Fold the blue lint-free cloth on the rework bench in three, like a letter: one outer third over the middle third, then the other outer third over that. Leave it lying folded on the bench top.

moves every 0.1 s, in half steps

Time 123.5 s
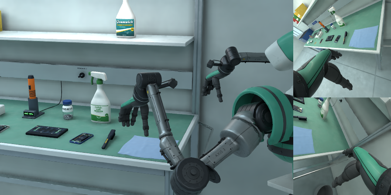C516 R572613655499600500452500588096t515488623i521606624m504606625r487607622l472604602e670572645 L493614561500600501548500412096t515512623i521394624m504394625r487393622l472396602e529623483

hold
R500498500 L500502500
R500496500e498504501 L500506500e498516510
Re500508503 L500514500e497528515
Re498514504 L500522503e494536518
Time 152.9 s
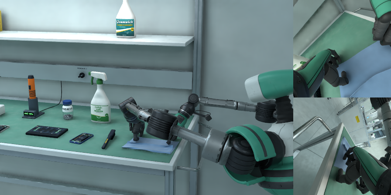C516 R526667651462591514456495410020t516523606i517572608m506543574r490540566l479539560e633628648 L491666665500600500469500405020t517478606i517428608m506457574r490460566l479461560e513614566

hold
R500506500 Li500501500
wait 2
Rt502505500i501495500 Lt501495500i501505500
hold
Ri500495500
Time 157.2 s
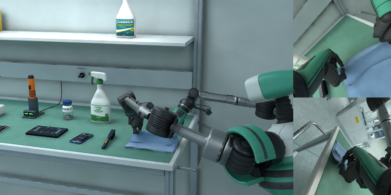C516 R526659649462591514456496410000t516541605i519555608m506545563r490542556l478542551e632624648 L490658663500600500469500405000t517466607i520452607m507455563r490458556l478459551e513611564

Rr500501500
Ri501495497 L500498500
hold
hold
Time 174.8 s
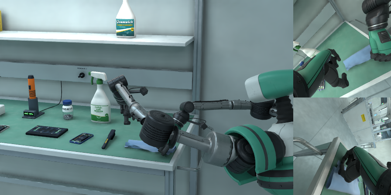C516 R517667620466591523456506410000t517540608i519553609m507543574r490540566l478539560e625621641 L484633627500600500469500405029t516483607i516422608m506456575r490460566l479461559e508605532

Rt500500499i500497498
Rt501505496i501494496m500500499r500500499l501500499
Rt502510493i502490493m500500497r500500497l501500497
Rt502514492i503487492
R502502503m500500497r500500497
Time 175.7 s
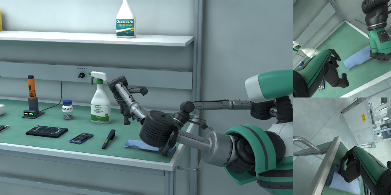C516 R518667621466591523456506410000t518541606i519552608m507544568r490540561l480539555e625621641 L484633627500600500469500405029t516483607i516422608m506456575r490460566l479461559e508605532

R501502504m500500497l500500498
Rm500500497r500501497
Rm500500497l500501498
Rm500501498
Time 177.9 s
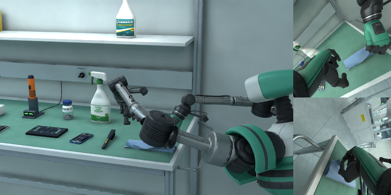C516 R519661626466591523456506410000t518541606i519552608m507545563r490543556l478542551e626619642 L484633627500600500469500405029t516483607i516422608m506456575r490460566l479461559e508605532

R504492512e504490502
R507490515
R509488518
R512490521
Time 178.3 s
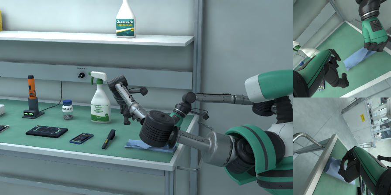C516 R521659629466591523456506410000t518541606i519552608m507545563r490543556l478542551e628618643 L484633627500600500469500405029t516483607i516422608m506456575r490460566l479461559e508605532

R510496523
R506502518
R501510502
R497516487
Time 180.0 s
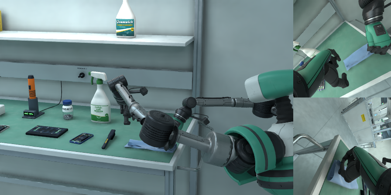C516 R521664626466591523456506410000t518541606i519552608m507545563r490543556l478542551e628620644 L484633627500600500469500405029t516483607i516422608m506456575r490460566l479461559e508605532

R507498492
R505498494
hold
R503500498
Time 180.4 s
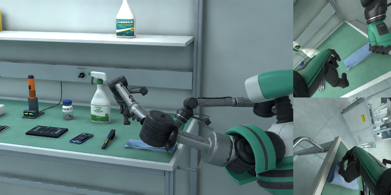C516 R522664625466591523456506410000t518541606i519552608m507545563r490543556l478542551e629620645 L484633627500600500469500405029t516483607i516422608m506456575r490460566l479461559e508605532

R502500499
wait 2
Ri501494497
Rt500500498i500500498m500500502r500499502l500499501
Rt500490500i499511500m499499507r500499504l501499503
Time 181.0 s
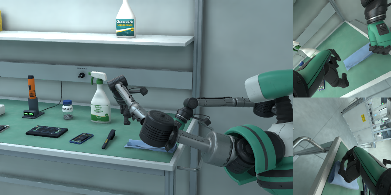C516 R522664625466591523456506410000t518540606i519553607m507545564r490542557l478541552e629620645 L484633627500600500469500405029t516483607i516422608m506456575r490460566l479461559e508605532

Rt499485500i498518500m499500507r500499506l501497506
Rt499486500i498517500m500499509r500499505l501498507
Rt499489501r500500502
Rt500495500r500500502
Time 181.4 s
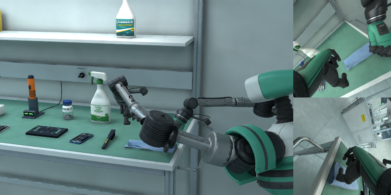C516 R522664624466591523456506410018t517524606i517571607m507543573r490541562l479539559e629620645 L484633627500600500469500405029t516483607i516422608m506456575r490460566l479461559e508605532

Ri500501500r500500502
Rt500499500l500500501
Rr500500502
R500498497
R499498496r500499501
R497498492r500499501
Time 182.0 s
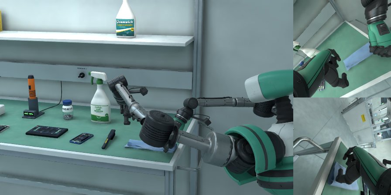C516 R522664624466591523456506410020t517522606i517571607m507543574r490541565l478539560e629620644 L484633627500600500469500405029t516483607i516422608m506456575r490460566l479461559e508605532

R497496490
R496494485e495486494
R495488481e493482491
R495480481e493486491
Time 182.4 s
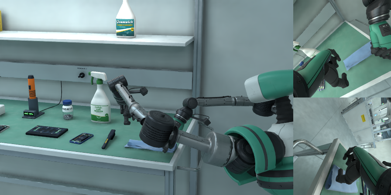C516 R521663621466591523456506410020t517522606i517571607m507543574r490540566l478539560e628618643 L484633627500600500469500405029t516483607i516422608m506456575r490460566l479461559e508605532

R501460482
R510442480
R524426482
R535418480e525452506
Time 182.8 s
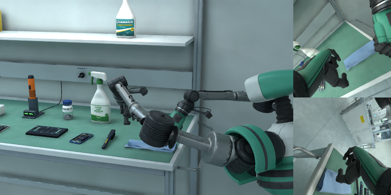C516 R523652617466591523456506410020t517522606i517571607m507543574r490540566l478539560e629613643 L484633627500600500469500405029t516483607i516422608m506456575r490460566l479461559e508605532

R544422481
R544430481
R532450486
R520468490
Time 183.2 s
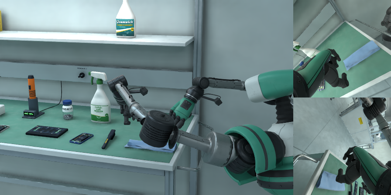C516 R531638613466591523456506410020t517522606i517571607m507543574r490540566l478539560e635604644 L484633627500600500469500405029t516483607i516422608m506456575r490460566l479461559e508605532

R509484493
hold
hold
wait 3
R501500502
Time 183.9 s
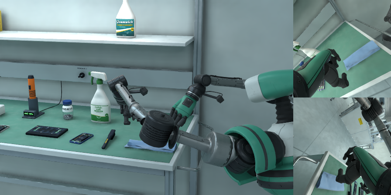C516 R532636613466591523456506410020t517522606i517571607m507543574r490540566l478539560e636604644 L484633627500600500469500405029t516483607i516422608m506456575r490460566l479461559e508605532

hold
hold
R500500500
hold
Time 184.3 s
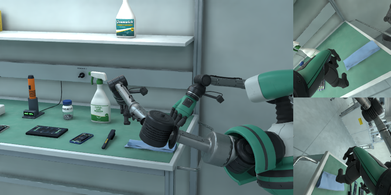C516 R532636613466591523456506410020t517522606i517571607m507543574r490540566l478539560e636604644 L484633627500600500469500405029t516483607i516422608m506456575r490460566l479461559e508605532

hold
hold
hold
hold
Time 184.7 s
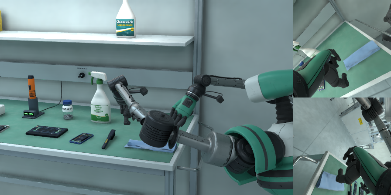C516 R532636613466591523456506410020t517522606i517571607m507543574r490540566l478539560e636604644 L484633627500600500469500405029t516483607i516422608m506456575r490460566l479461559e508605532

done
